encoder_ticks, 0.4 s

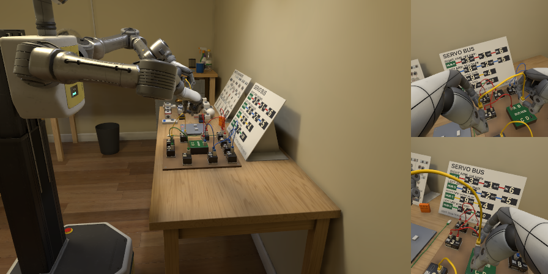R joints 79 40 -87 124 34 -70 124, 583 63 938, 1 41 -91, 100 -5 -1, 0, tips 18 40 122, 20 63 123, 7 48 68, -11 46 60. L joints 73 83 -78 141 48 -54 102, 559 189 1014, 1 -39 -92, -100 -6 1, 0, tips 18 -40 122, 19 -63 123, 7 -49 67, -11 -46 60. Torso joints 679. Base. Camera 488 -1170 1285, 12 93 -35, 99 -12 1
2946,2509,1056,3454,2430,1256,3462,0,18,40,122,20,63,123,7,48,68,-11,46,60,2883,2988,1160,3647,2598,1436,3212,0,18,-40,122,19,-63,123,7,-49,67,-11,-46,60,679,0,0,2048

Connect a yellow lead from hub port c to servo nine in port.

2865,2467,1003,3390,2317,1291,3479,0,22,67,109,24,39,107,7,48,68,-11,46,60,2785,2965,1139,3626,2465,1473,3250,0,20,-66,109,24,-38,108,7,-49,68,-11,-46,60,679,0,0,2048
